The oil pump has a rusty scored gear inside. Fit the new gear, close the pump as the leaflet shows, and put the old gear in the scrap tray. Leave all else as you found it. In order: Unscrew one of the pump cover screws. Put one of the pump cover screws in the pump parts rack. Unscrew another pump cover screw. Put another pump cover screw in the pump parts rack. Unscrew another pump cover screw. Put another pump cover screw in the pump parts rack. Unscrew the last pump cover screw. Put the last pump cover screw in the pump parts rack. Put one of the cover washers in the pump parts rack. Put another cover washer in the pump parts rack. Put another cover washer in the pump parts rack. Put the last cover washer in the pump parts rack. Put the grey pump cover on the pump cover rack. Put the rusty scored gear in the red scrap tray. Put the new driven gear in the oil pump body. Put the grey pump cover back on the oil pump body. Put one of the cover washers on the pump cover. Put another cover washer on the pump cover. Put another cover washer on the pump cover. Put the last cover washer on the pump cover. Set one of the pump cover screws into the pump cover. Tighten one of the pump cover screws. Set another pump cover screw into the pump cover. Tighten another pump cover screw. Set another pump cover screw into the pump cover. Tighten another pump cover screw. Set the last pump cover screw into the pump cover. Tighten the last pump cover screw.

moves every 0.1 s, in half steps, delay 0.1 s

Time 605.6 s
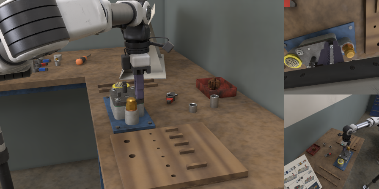C521 R495580449500600501501501400010e458517366

R498502499499608502500e501498502
R500502500499608502500e504508501
R500502500500608500500e502504501
R500502500500598500500e498490501
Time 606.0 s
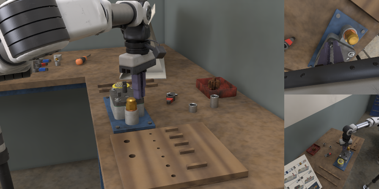C521 R495580449500600500429500429010e458517366

R500502500500586500500e499492502
R500502500500564500500e505512497
R500502500500542500500e505516497
R500502500500520500500
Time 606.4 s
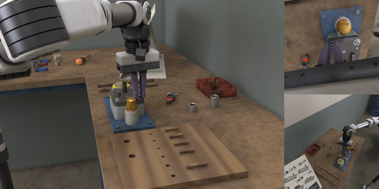C521 R495580448500600500405500468010e458517366

hold
hold
R500502500500500500515
R500502500500500500508
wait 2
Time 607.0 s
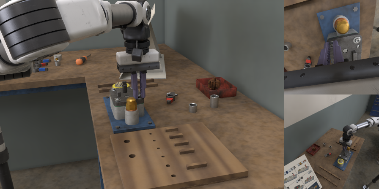C521 R495580448500600500403500474010e458518366

hold
hold
R499502502500496500500
R500502500500488500500
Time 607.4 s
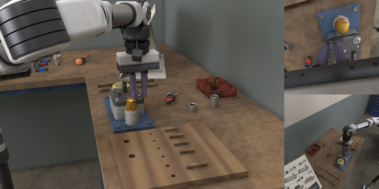C521 R495580449500600500404500473018e458518366

R500500500500476500500
R500500500500454500500
R500500500500432500500
R500500500500412500500
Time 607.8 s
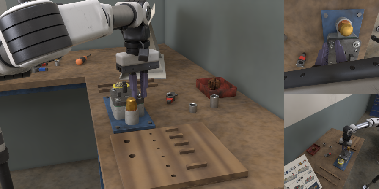C521 R495580449500600500413500451018e459520365

R502500501500398500500
R502500501500392500500e515546498
R500500500500390500500e513546497
R500500500500390500500e513542499
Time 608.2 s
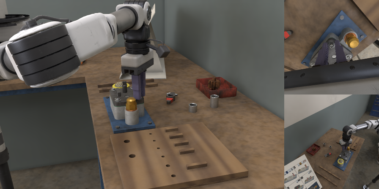C521 R495580449500600500469500405018e461527365

R500500500500390500500
R500500500500392500500e508524500
R500500500500392500500e500498500
R500500500500390500500
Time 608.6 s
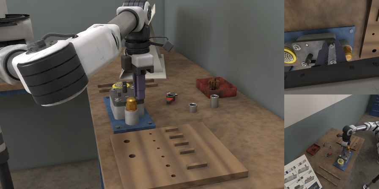C521 R494580449500600500547500411018e464535365

R500500500500390500500e498496499
R500500500500390500500e496490499
R498500499500392500500
R498500499500392500500e501504498
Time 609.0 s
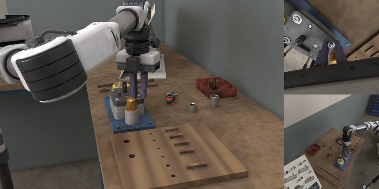C521 R494580448500600500596500472018e463534365

R500500500500390500500e500496500
R500500500500390500500e502504501
R500500500500390500500e498494499
R500500500500392500500e498494499
